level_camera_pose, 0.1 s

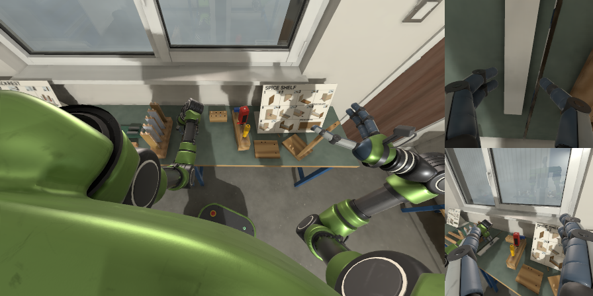R 326 337 273, -47 5 88, 88 -1 47, 126, tips 0 -75 145, 12 74 147, -12 74 147. L -213 784 529, 0 100 0, -100 0 0, 70, tips 0 44 146, 12 -43 147, -12 -43 147. Base. Camera 831, 0 88 47, 100 0 0
R581584318453505588588499547126t500500500i500500500m500500500 L447696382500600500400500500070t500500500i500500500m500500500 B500500500

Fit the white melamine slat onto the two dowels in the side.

Ri500501500m500499500 L447697382500600500400500500070
